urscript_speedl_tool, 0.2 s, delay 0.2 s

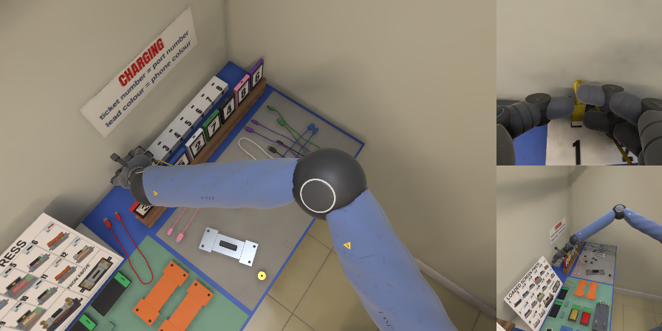R -385 1001 386, -46 74 49, 65 -9 75, 4, tips 0 -17 159, 15 6 161, -15 14 160. Base. Camera 1880, 1 94 35, 100 -1 0

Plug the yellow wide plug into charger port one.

speedl(in_tool([-0.011, 0.004, -0.016, 0.34, -0.04, -0.05]), a=5)
rq_move(255)
set_thumb([0.000, 0.000, 0.000])
set_index([0.000, 0.000, 0.000])
set_middle([0.000, 0.000, 0.000])
set_base([0.000, 0.000, 0.00])
